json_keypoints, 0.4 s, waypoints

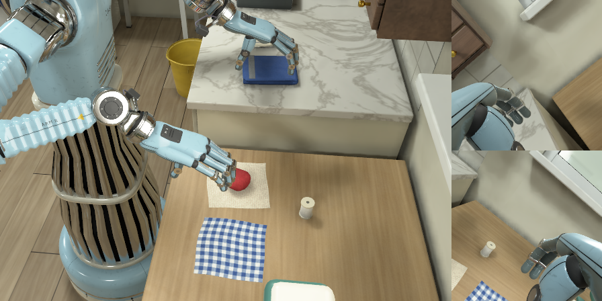R 400 -361 213, -1 0 -100, 100 -3 -1, 92, tips 16 35 128, 25 143 128, 6 144 127, -11 143 122, -27 145 106. L 523 -15 256, 0 0 -100, -100 0 0, 108, tips 16 -23 126, 25 -155 127, 6 -155 127, -11 -156 122, -28 -156 103. Camera 523 -1008 939, -7 70 -71, 100 10 0
{"right": {"points": [401.7, -361.3, 332.6, 344.5, -359.4, 213.2, 456.3, -362.2, 212.0], "thumb": [16.1, 34.9, 128.4], "index": [24.8, 142.6, 127.9], "middle": [6.5, 143.8, 127.3], "ring": [-11.3, 143.3, 122.4], "little": [-27.3, 145.3, 105.9]}, "left": {"points": [522.8, -15.6, 376.1, 458.9, -15.5, 256.1, 586.9, -15.4, 256.2], "thumb": [16.1, -22.9, 126.4], "index": [24.9, -155.2, 127.3], "middle": [6.5, -155.2, 127.3], "ring": [-11.3, -155.9, 122.4], "little": [-28.0, -155.7, 103.1]}}

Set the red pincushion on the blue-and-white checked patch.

{"right": {"points": [446.1, -305.6, 263.7, 395.1, -302.3, 143.9, 496.2, -307.9, 143.5], "thumb": [16.1, 42.3, 128.4], "index": [24.8, 135.5, 128.5], "middle": [6.5, 139.0, 127.3], "ring": [-11.4, 142.7, 122.5], "little": [-27.2, 145.3, 105.7]}, "left": {"points": [522.7, -15.8, 376.0, 458.7, -15.8, 256.1, 586.7, -15.8, 256.0]}}
